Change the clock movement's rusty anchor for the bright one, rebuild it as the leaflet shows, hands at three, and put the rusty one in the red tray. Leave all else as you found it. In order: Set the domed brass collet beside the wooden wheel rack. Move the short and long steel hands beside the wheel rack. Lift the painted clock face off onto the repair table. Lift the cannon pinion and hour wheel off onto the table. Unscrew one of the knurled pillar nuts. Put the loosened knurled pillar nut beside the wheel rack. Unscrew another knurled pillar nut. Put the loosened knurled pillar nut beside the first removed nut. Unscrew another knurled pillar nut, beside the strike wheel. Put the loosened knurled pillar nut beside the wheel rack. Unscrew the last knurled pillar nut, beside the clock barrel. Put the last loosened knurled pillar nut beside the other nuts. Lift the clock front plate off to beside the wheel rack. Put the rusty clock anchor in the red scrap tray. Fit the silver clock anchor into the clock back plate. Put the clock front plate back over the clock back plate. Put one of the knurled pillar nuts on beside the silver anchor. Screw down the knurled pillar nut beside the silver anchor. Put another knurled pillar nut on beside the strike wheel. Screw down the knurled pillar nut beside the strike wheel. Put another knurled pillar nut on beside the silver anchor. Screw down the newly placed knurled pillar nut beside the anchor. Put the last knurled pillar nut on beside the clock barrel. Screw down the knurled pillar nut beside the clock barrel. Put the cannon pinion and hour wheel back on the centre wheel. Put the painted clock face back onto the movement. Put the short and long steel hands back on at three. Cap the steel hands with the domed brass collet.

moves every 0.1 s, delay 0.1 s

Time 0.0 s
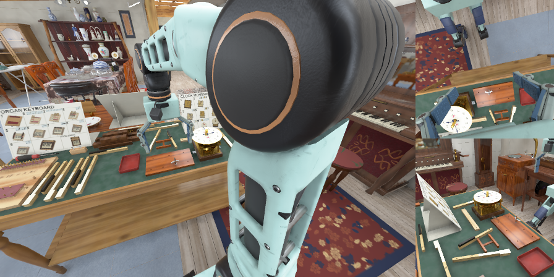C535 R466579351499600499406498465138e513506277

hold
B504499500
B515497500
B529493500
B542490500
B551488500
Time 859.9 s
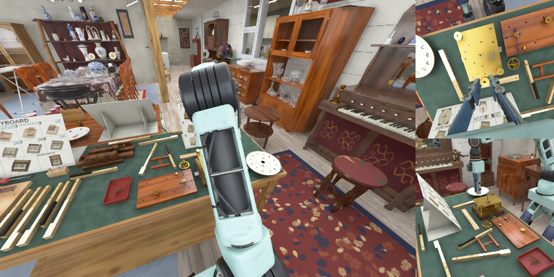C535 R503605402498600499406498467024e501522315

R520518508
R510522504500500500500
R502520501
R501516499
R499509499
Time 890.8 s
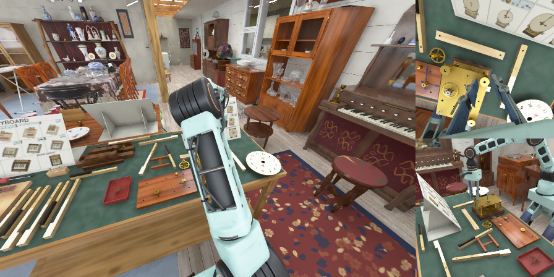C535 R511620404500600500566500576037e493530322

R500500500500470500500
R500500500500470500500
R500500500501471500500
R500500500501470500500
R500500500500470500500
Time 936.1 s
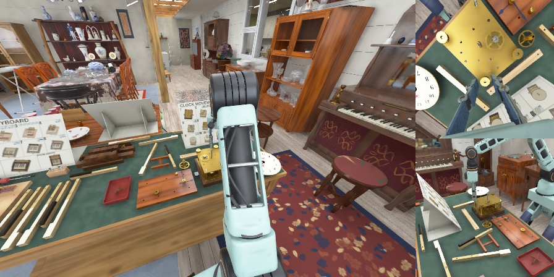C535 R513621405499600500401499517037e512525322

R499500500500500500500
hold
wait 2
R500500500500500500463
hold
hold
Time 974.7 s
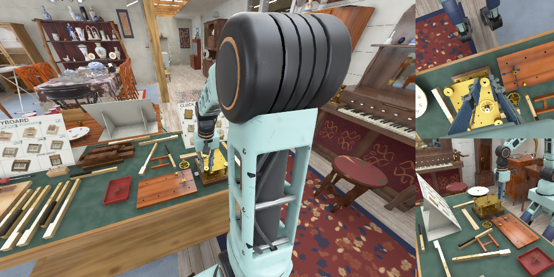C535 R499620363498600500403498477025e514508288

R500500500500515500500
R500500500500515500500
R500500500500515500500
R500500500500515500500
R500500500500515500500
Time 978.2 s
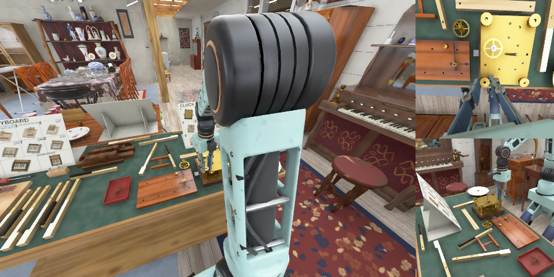C535 R497620362501600501585498553025e511508287

hold
R500500500500500500514
hold
hold
hold
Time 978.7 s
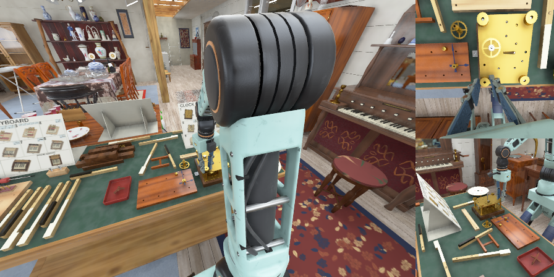C535 R497620362501600501586498551035e511508287

hold
hold
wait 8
R500500500500493500500
R500500500500481500500
R500500500500473500500
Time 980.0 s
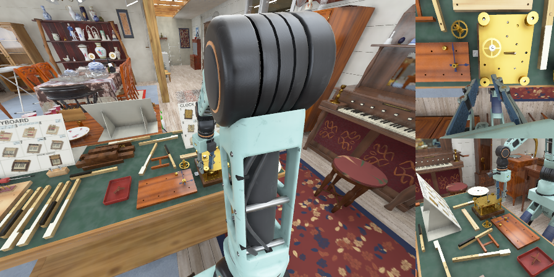C535 R497620362501600501584498555039e511508287

R500500500500469500500
R500500500500469500500
R500500500500470500500
R500500500500470500500
R500500500500470500500
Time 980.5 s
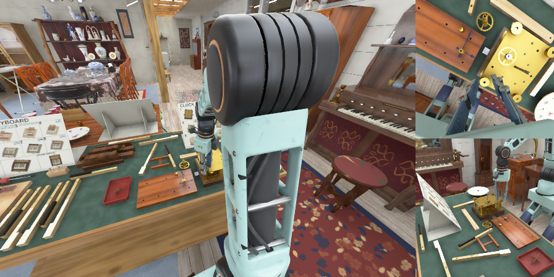C535 R498620362501600501547498588039e512508287

R500500500500470500500
R500500500500469500500
R500500500500470500500
R500500500500470500500
R500500500500470500500
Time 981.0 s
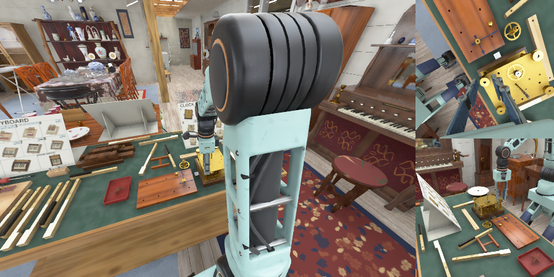C535 R498620362500600502485498599039e512508287

R500500500500470500500
R500500500500469500500
R500500500500470500500
R500500500500470500500
R500500500500470500500
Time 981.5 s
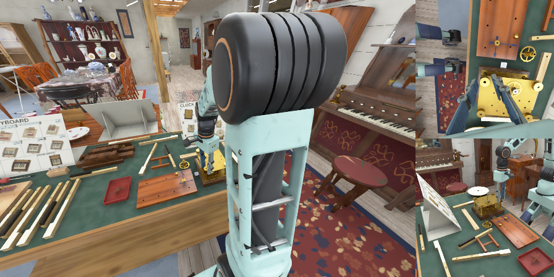C535 R499620362499600502437498578039e513508287

R500500500500470500500
R500500500500470500500
R500500500500470500500
R500500501500470500500
R500500500500470500500
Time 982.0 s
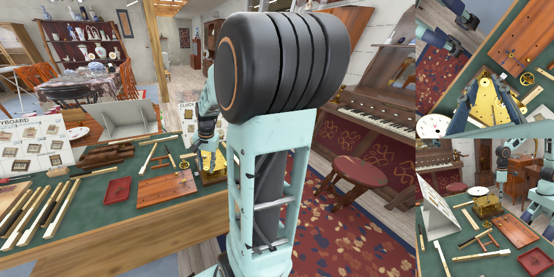C535 R499620363498600501403498525039e514508287

R500500500500470500500
R500500500500470500500
R500500500500470500500
R500500500500470500500
R500500500500476500500
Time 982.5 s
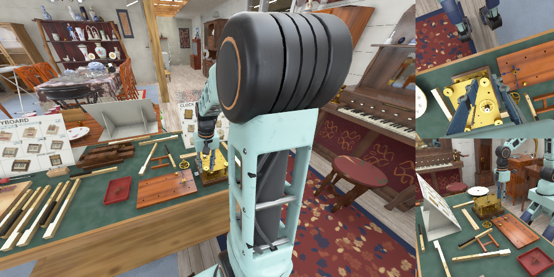C535 R499620363498600500405498468039e515508288

hold
R501500500500498500500
hold
hold
hold
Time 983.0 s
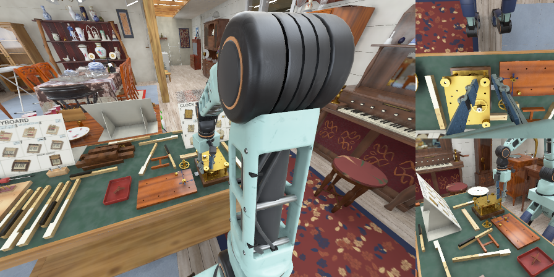C535 R499620363498600499414498449039e515508288

hold
hold
R499500500500500500461
hold
hold
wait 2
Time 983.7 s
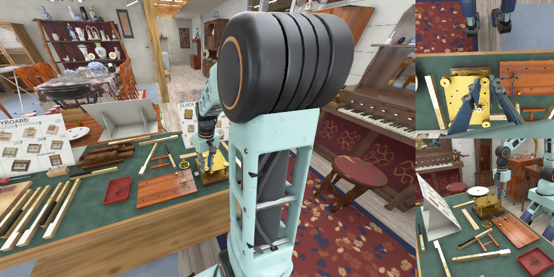C535 R499620363498600499414498449025e515508288

hold
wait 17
R500500500500509500500
R500500500500525500500
R500500500500535500500
R500500500500538500500
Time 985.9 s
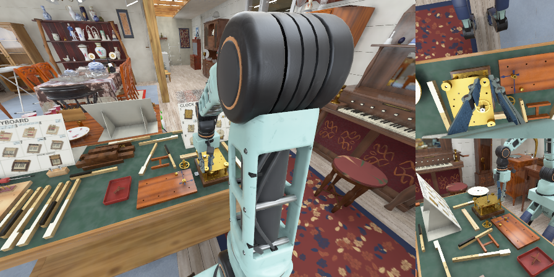C535 R499620363498600500409498459025e515508288

R500500500500539500500
R500500500500539500500
R500500500500540500500
R500500500500539500500
R500500500500539500500
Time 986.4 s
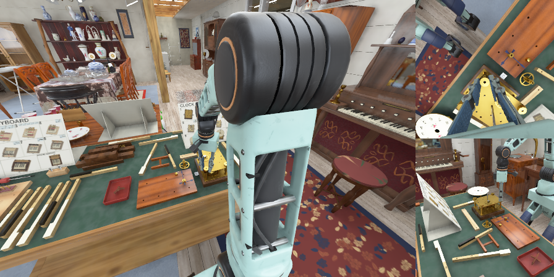C535 R499620363498600501405498531025e514508287

R500500500500539500500
R500500500500539500500
R500500500500539500500
R500500500500539500500
R500500500500538501500
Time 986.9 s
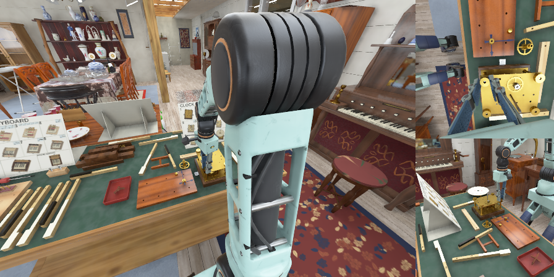C535 R498620362500600502458498591025e513508287

R500500500500539500500
R500500500500539500500
R500500500500539500500
R500500500500539500500
R500500500500539500500
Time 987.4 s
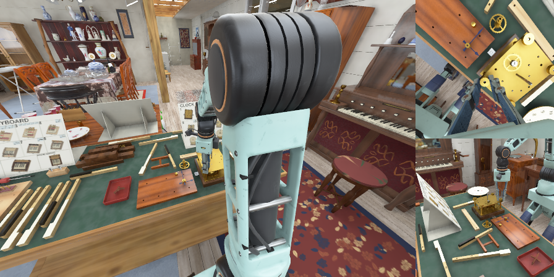C535 R498620362501600502531498595025e512508287

R500500500500539500500
R500500500500539500500
R500500500500530500500
R500500500500514500500
hold
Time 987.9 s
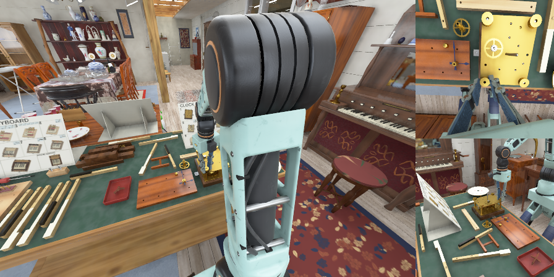C535 R497620362502600501584498554025e511508287

hold
R500500500500500500515
R500500500500500500514
hold
hold
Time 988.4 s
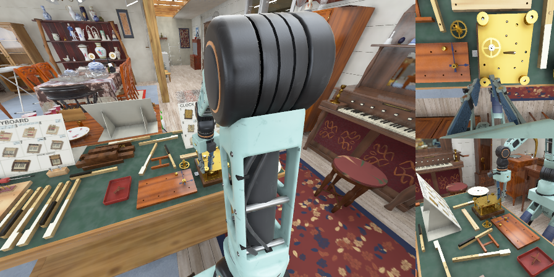C535 R497620362502600501586498551029e511508287

hold
hold
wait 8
R500500500500493500500
R500500500500481500500
R500500500500473500500
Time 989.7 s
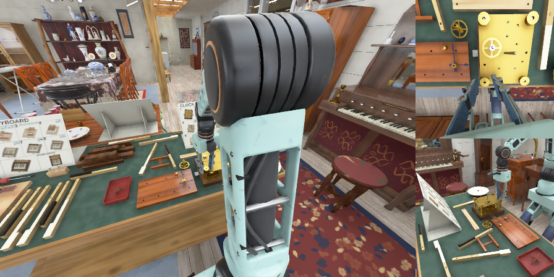C535 R497620362502600501583498555039e511508287

R500500500500470500500
R500500500500469500500
R500500500500469500500
R500500500500470500500
R500500500500470500500
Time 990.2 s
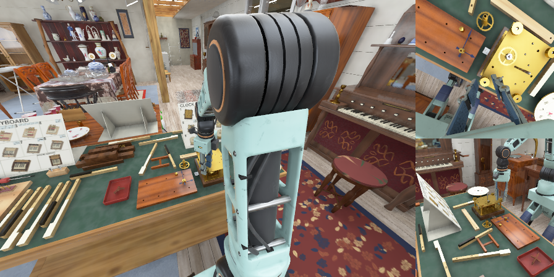C535 R498620362501600502542498591039e512508287

R500500500500469500500
R500500501500470500500
R500500501500470500500
R500500500500470500500
R500500500500470500500
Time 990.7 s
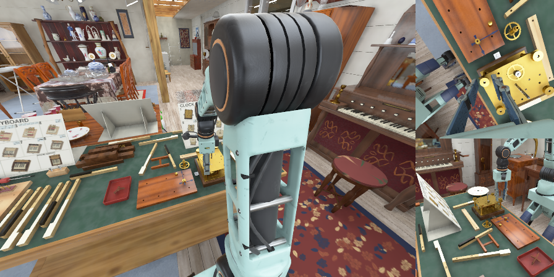C535 R498620362500600502491498600039e512508287

R500500500500470500500
R500500500500470500500
R500500500500470500500
R500500500500470500500
R501500500500470500500
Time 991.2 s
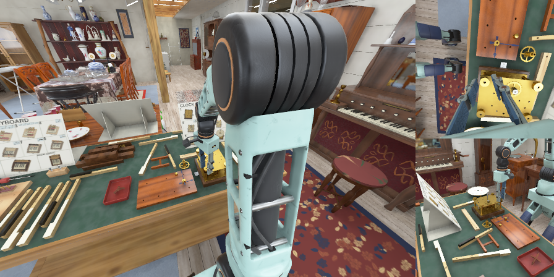C535 R499620362499600502437498578039e513508288

R500500500500469500500
R500500500500470500500
R500500500500470500500
R499500500500470500500
R500500500500469500500
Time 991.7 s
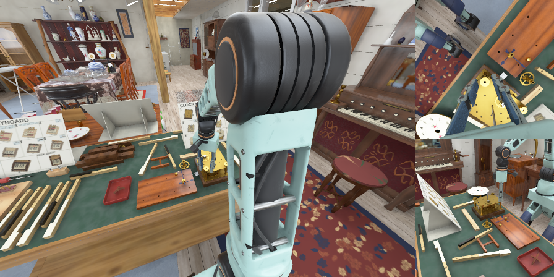C535 R499620363498600501403498526039e514508288

R500500500500469500500
R500500500500470500500
R500500500500470500500
R501500500500470500500
R500500500500477500500
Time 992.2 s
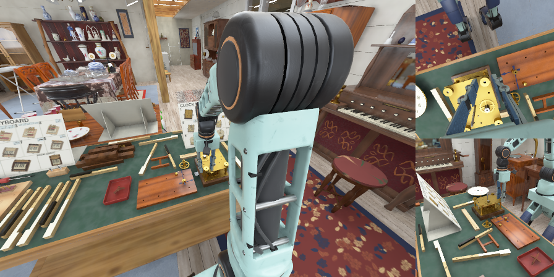C535 R499620363498600500405498468039e515508288

R500500500500489500500
hold
hold
hold
hold
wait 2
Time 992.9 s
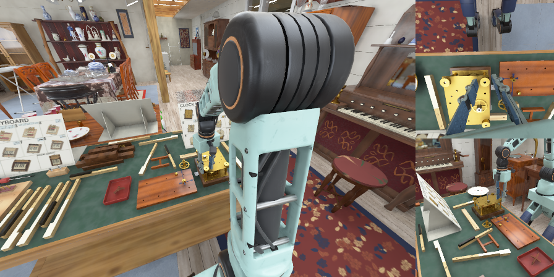C535 R499620363498600499414498448039e515508288

R500500500500500500461
hold
hold
hold
hold
hold
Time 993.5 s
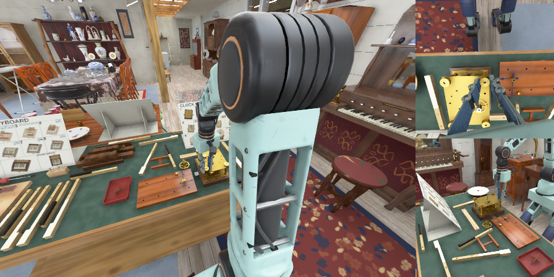C535 R499620363498600499414498448025e515508288

hold
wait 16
R500499501500509500500
R500500500500525500500
R500500500500536500500
R500500500500539500500
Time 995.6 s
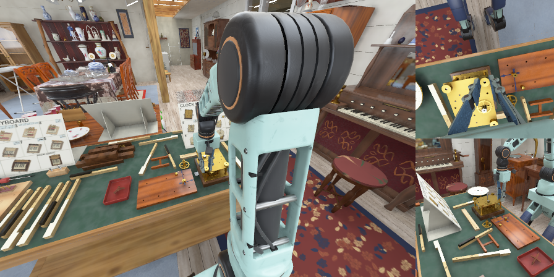C535 R499620363498600500404498471025e515508288

R500500500500539500500
R500500500500539500500
R500500500500539500500
R500500500500540500500
R500500500500540500500
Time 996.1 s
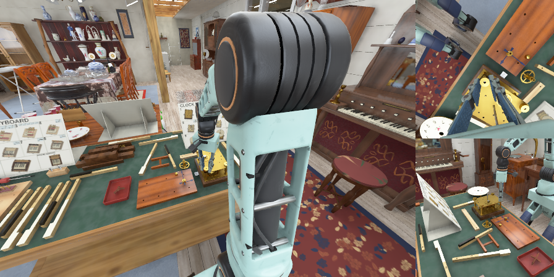C535 R499620362498600501407498537025e514508287

R500500500500539500500
R500500500500539500500
R500500500500539500500
R500500500500539500500
R500500500500538500500
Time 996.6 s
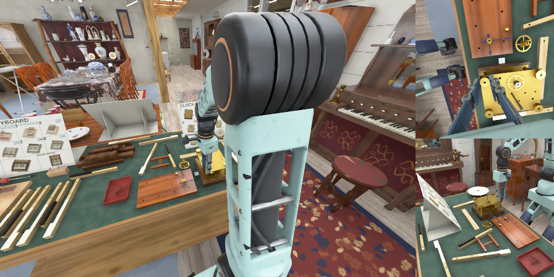C535 R499620362500600502458498591025e513508287

R500500500500539500500
R500500500500539500500
R500500501500539500500
R500499501500539500500
R500499500500539501500
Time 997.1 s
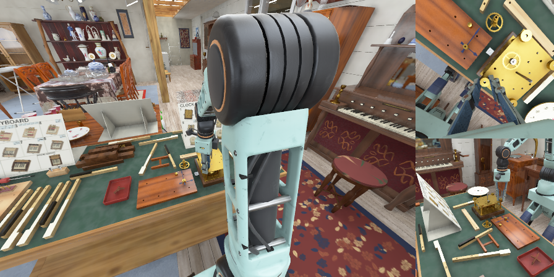C535 R498620362501600502537498593025e512508288

R500499500500539501500
R500499500500539500500
R500499501500530500500
R500499501500514500500
hold
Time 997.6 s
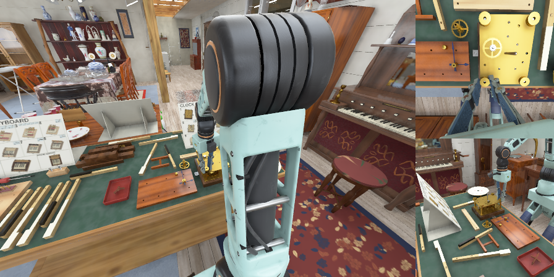C535 R497620362502600501585498552025e511508287

hold
R500500500500500500515
R500500500500500500514
hold
hold
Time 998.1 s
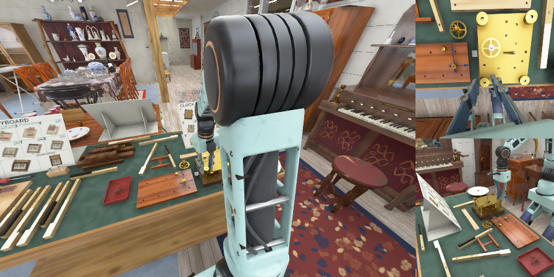C535 R497620362502600501586498551040e511508287

hold
hold
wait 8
R500500500500493500500
R500500500500481500500
R500500500500472500500
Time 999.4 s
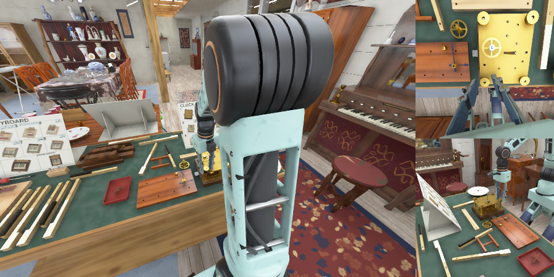C535 R497620362502600501584498554039e511508287

R500500500500470500500
R500500500500470500500
R500500500500469500500
R500500500500469500500
R500500500500470500500
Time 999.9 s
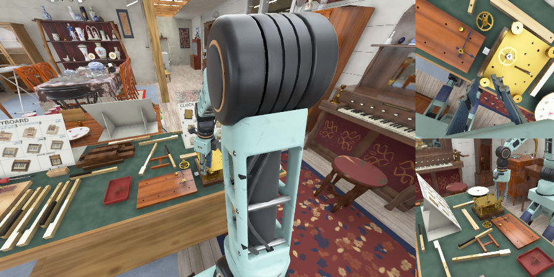C535 R498620362501600502542498591039e512508287

R501500501500470500500
R500500501500470500500
R500500500500470500500
R500500500500470500500
R500500500500470500500
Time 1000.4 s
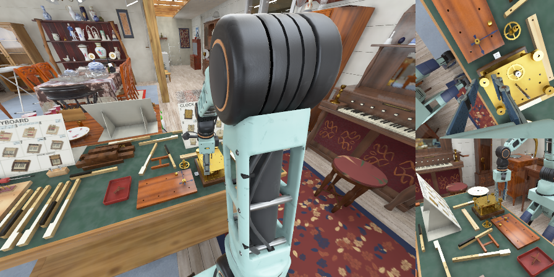C535 R498621362500600502491498600039e512508288

R500500500500470500500
R500500499500470500500
R500500499500469500500
R500500500500470500500
R500500500500470500500
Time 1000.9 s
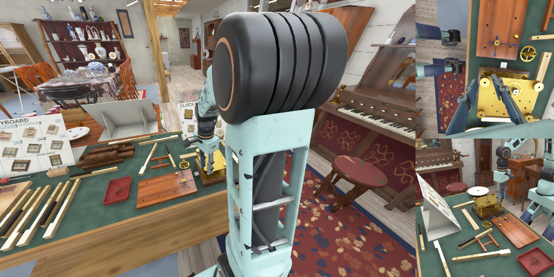C535 R499621362499600502433498575039e513508287

R500500500500470500500
R500500500500470500500
R500500500500469500500
R500500500500470500500
R500500500500470500500
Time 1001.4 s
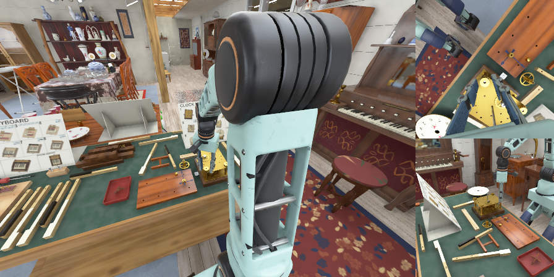C535 R499621362498600501405498531039e514508287

R500500500500470500500
R500500500500470500500
R500500500500470500500
R500500500500470500500
R500500500500477500500
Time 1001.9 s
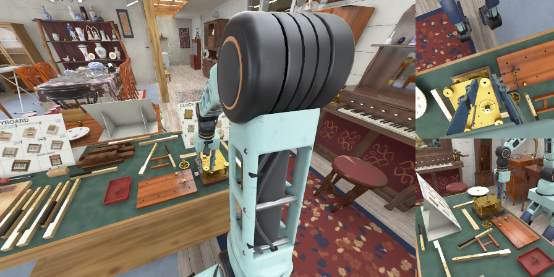C535 R499621363498600500405498468039e515508288

R500500500500489500500
hold
hold
R500500501500500500500
hold
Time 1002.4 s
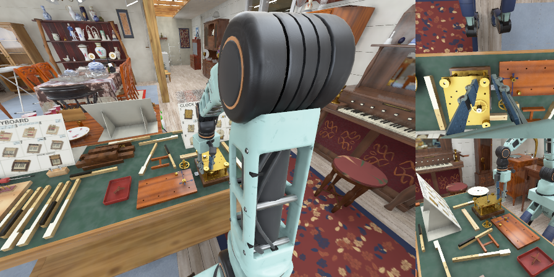C535 R499621363498600500414498449039e515508288

hold
hold
R500499500500500500461
hold
R500500500
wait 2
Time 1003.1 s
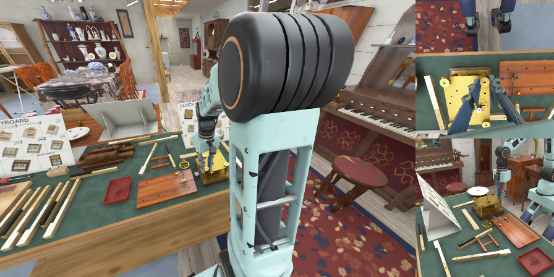C535 R499620363498600500414498449025e515508288

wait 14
R500500500
hold
hold
hold
R500500500500509500500
R500500500500525500500
R500500500500536500500
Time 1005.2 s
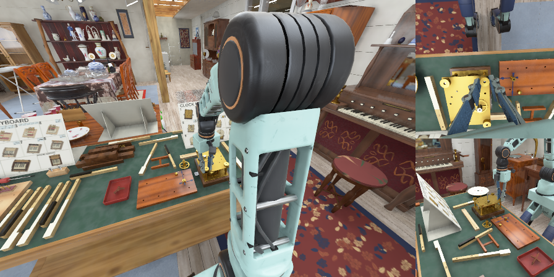C535 R499620363498600500413498450025e515508288

R500500500500539500500
R500500500500538500500
R500500500500539500500
R500500500500539500500
R500500500500540500500
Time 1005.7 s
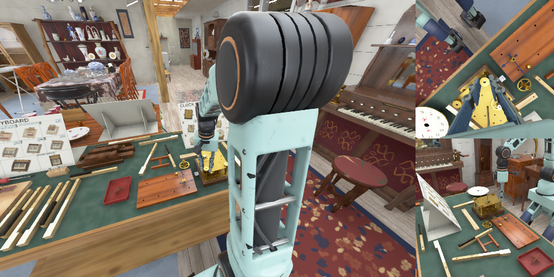C535 R499620363498600501403498523025e514508287

R500500500500539500500
R500500500500539500500
R500500500500539500500
R500500500500538500500
R500500500500539500500
